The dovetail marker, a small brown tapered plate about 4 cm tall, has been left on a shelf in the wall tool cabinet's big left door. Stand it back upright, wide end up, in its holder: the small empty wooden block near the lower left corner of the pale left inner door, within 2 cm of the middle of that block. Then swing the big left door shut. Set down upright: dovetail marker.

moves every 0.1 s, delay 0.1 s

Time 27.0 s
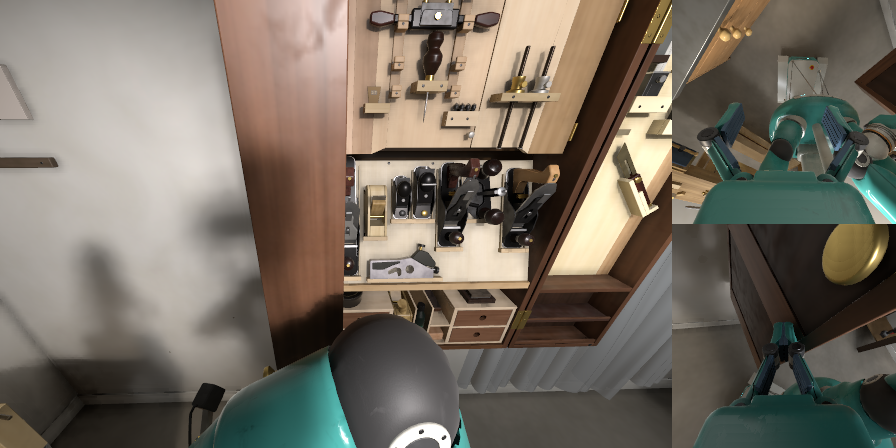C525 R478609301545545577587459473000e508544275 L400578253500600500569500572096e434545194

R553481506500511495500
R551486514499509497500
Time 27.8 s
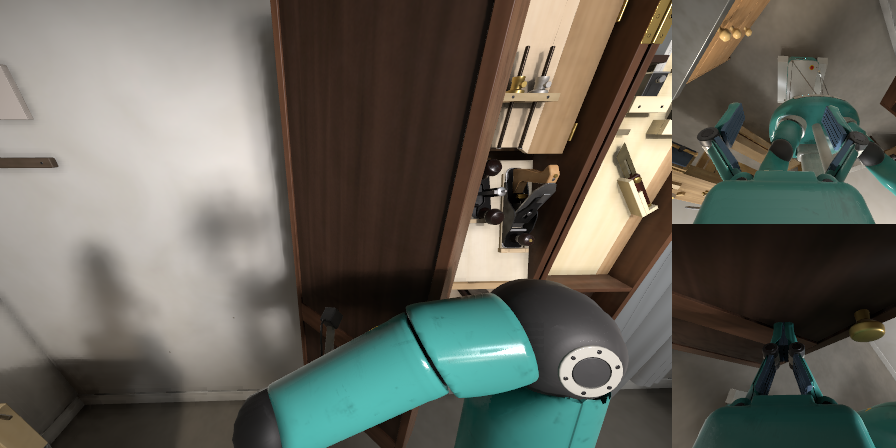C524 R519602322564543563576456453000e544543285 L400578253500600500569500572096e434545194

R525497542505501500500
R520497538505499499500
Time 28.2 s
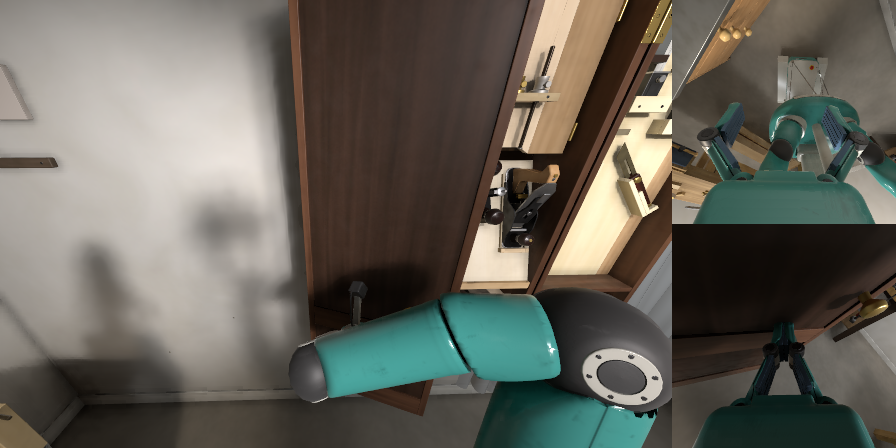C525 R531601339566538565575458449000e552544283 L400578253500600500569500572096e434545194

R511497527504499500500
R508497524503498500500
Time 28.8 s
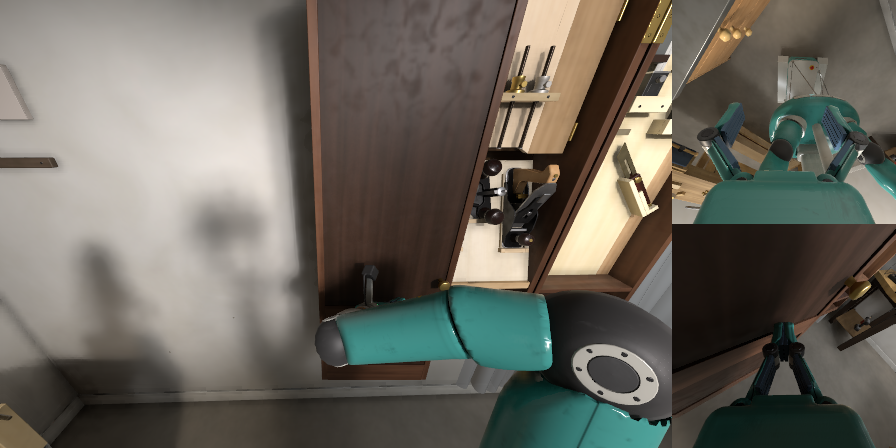C525 R537601352565534568576461448000e554544282 L400578253500600500569500572096e434545194

R499498500
R494498491
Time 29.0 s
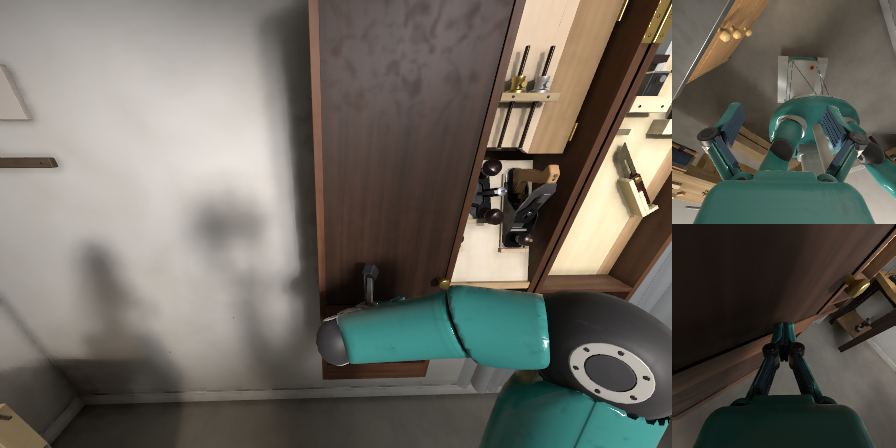C525 R537601353565534568576461448000e554544282 L400578253500600500569500572096e434545194

R490498483
R487498480
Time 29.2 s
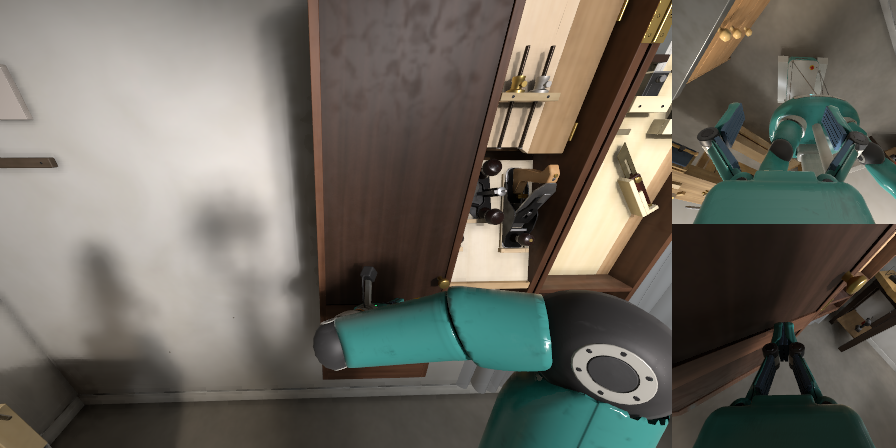C525 R536601351564534569576461448000e553544282 L400578253500600500569500572096e434545194

R487499482
R492499489
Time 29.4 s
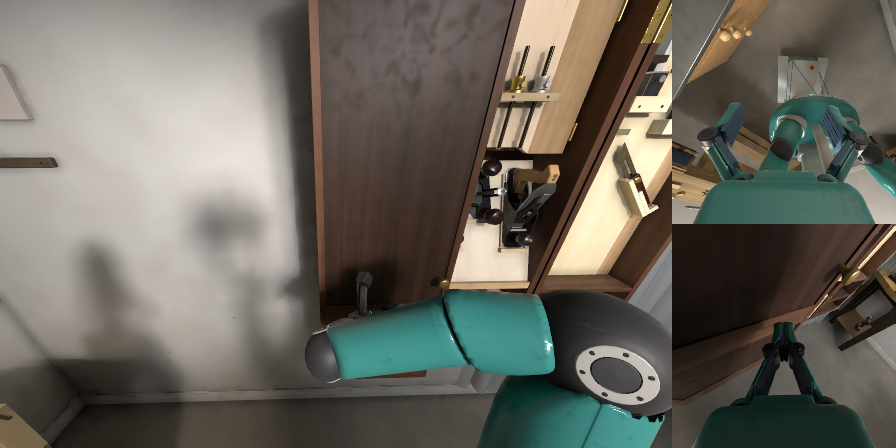C524 R533600347564534569576461448000e553544283 L400578253500600500569500572096e434545194

hold
hold
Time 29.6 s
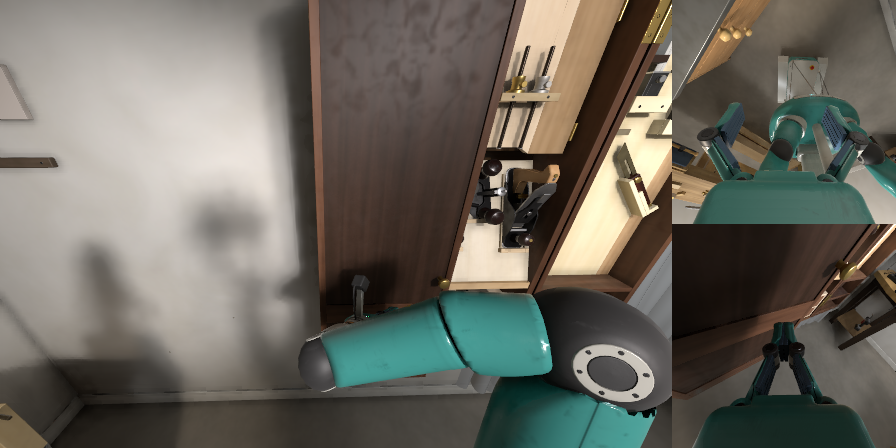C525 R531600344564534569576461448000e552544283 L400578253500600500569500572096e434545194

hold
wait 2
R496499493500500500540
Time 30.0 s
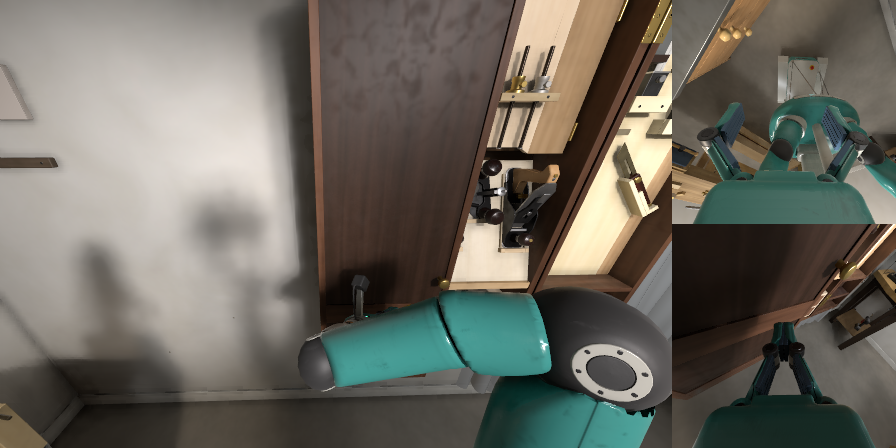C525 R531601344564534569576461448000e552544283 L400578253500600500569500572096e434545194

R491499485500500500540
R486498479500500500540
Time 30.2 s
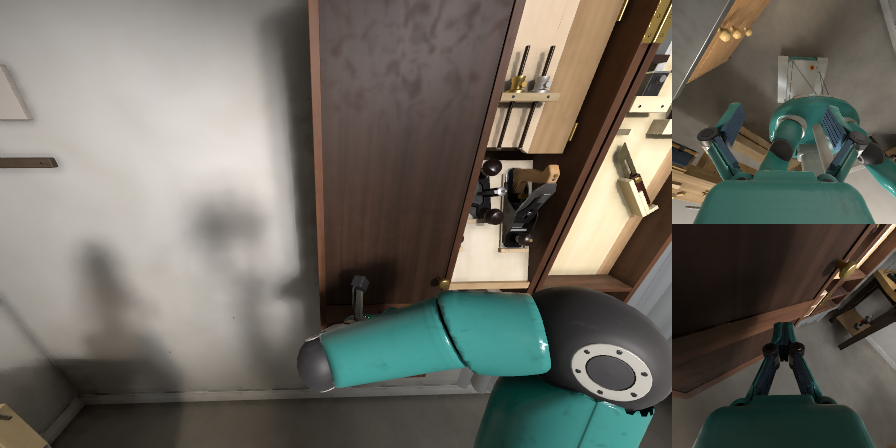C525 R530601343564534569576461448000e552544283 L400578253500600500569500572096e434545194

R484498476500500500540
R486498479500500500540
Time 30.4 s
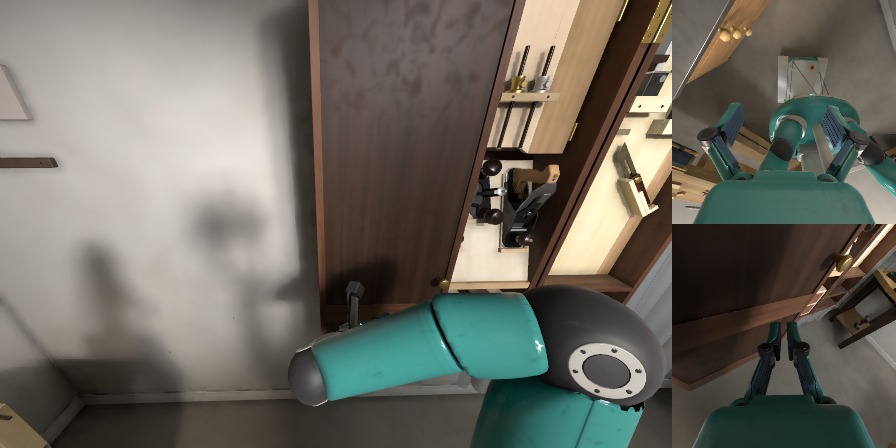C525 R528601340564534569576461448008e550544284 L400578253500600500569500572096e434545194

R490499484500500500540
R495499492500501500540
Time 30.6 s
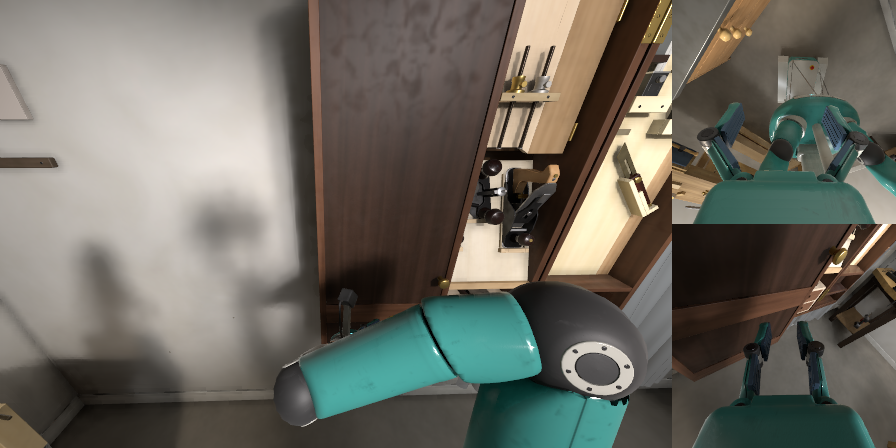C525 R525601335564534569576461448034e548544285 L400578253500600500569500572096e434545194

R499499498500501500540
R501498500500500500527
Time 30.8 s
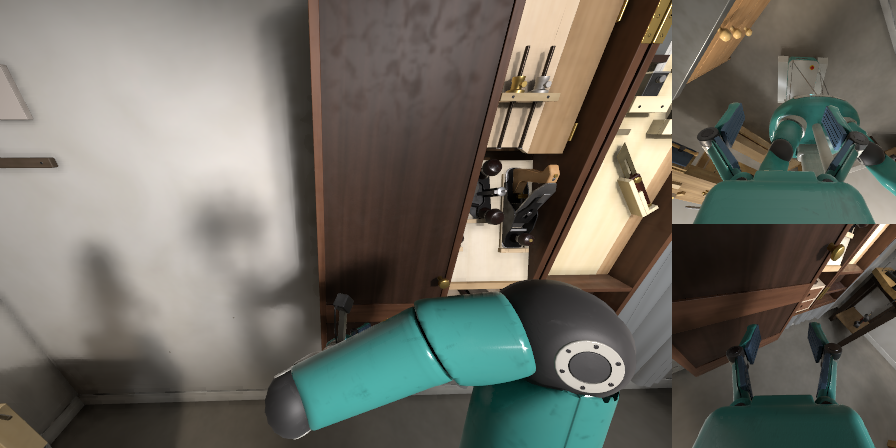C525 R523601332564534569576461448062e546544285 L400578253500600500569500572096e434545194

hold
hold
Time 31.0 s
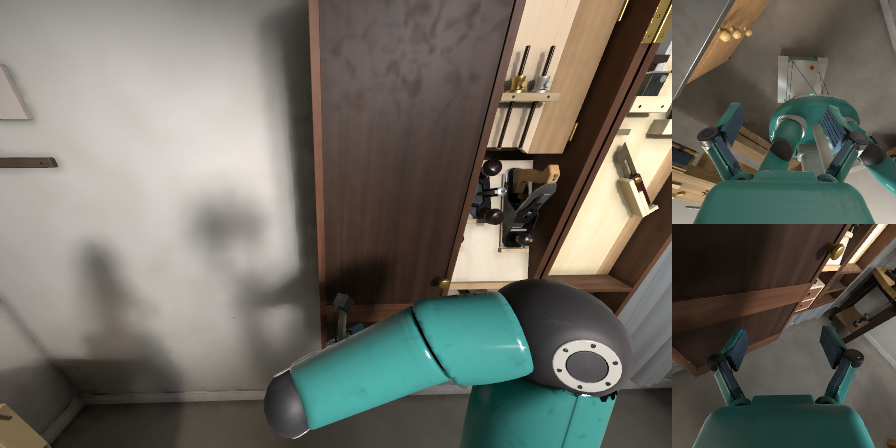C525 R523601332564534569576461448096e547544285 L400578253500600500569500572096e434545194

hold
hold
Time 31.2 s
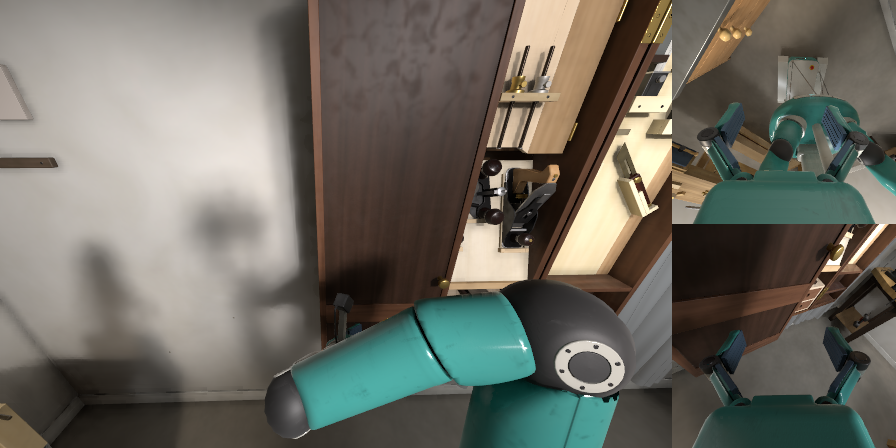C524 R523600332564534569576461448096e547544285 L400578253500600500569500572096e434545194

hold
hold
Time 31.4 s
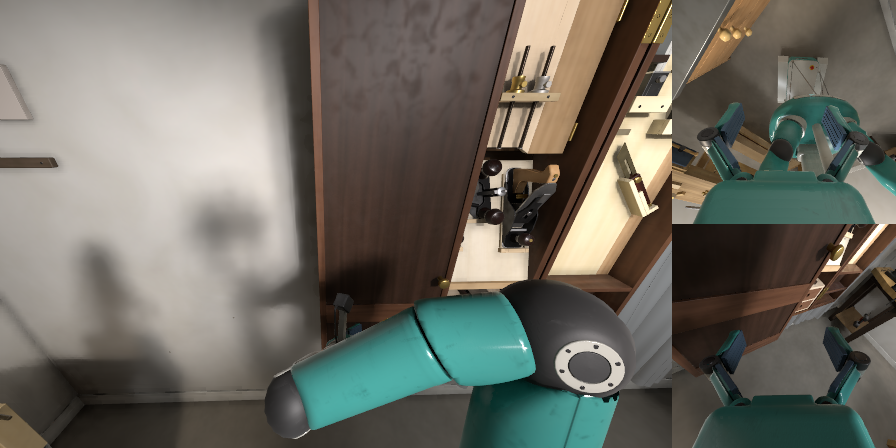C525 R523600332564534569576461448096e547544285 L400578253500600500569500572096e434545194

hold
hold
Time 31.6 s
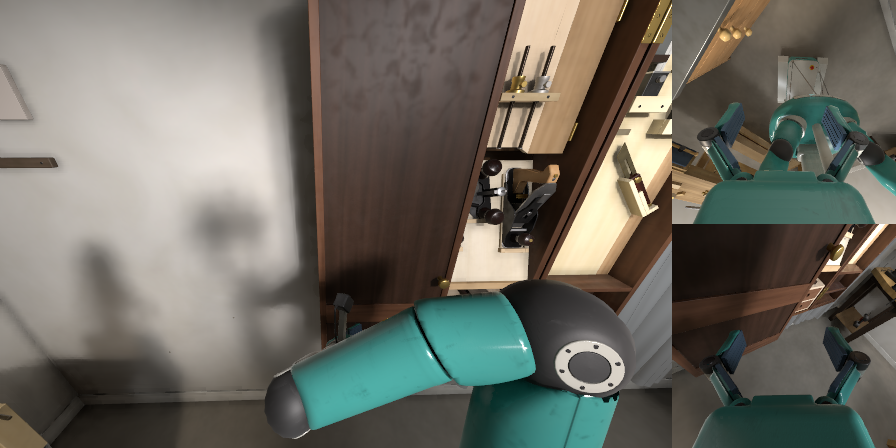C525 R523600332564534569576461448096e547544285 L400578253500600500569500572096e434545194

hold
hold
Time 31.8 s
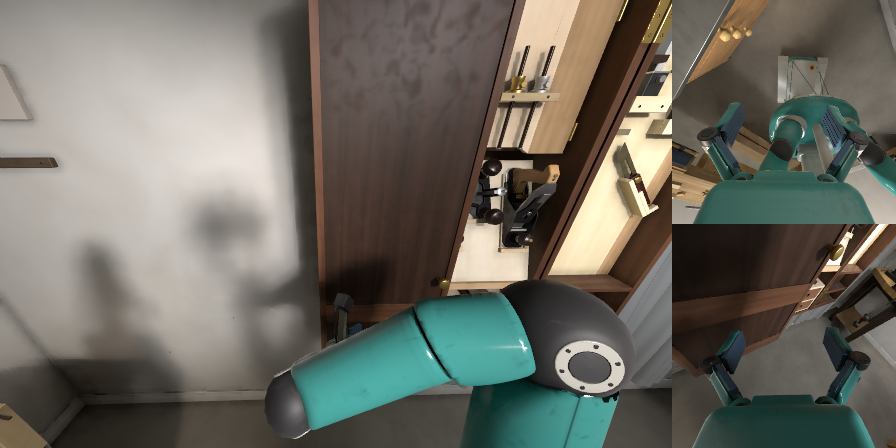C525 R523600332564534569576461448096e547544285 L400578253500600500569500572096e434545194

hold
hold
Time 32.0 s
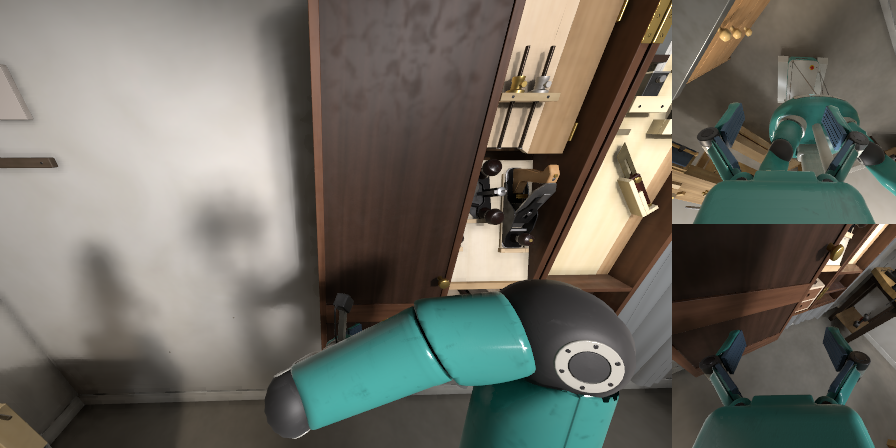C525 R523600332564534569576461448096e547544285 L400578253500600500569500572096e434545194

hold
hold
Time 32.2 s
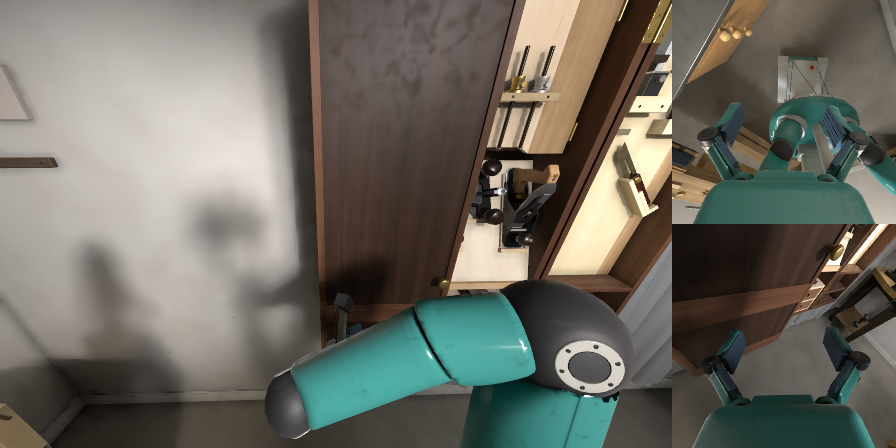C525 R523600332564534569576461448096e547544285 L400578253500600500569500572096e434545194

done
